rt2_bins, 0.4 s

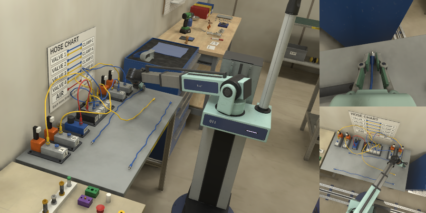R -348 -637 21, -74 10 -67, 13 99 0, 17. Base. Camera 1712 34 1020, -86 -22 -46, -30 94 12

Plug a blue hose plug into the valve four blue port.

0 128 128 127 128 130 127 211 128 128 128
